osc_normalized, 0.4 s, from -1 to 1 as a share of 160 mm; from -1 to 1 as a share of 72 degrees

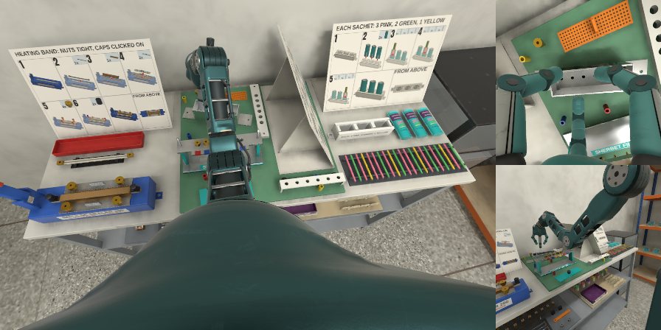R 702 52 137, 32 -6 -95, -76 -62 -22, 47, tips 0 -32 152, 28 16 152, -27 16 153. Base. Head -7 62. Camera 94 -8 700, 47 -6 -88, -12 -99 0

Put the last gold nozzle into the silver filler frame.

[0.000, -0.006, -0.102, 0.000, 0.000, 0.000, 0.36, 0.000, 0.000, 0.000, 0.000, 0.000, 0.000, 0.000, 0.000, 0.000, 0.000, 0.000, 0.000, 0.000, 0.000]
